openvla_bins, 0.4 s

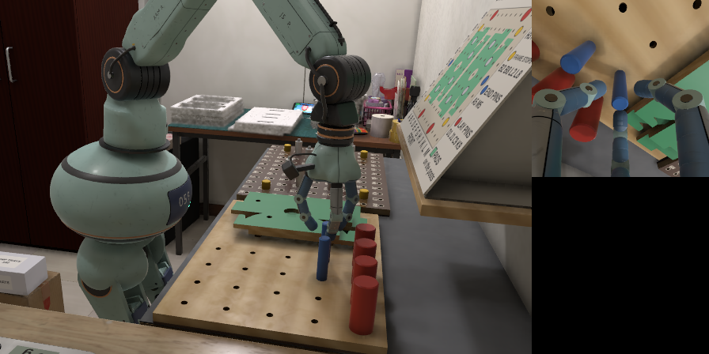R 107 84 831, -4 95 32, -7 -32 94, 36, tips 0 -26 147, 22 13 147, -22 13 147. Base. Camera 1311, 3 -95 -32

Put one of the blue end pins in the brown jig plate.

128 131 129 128 128 128 52 128 133 128 125 126 128 132 125 128 128 128 128
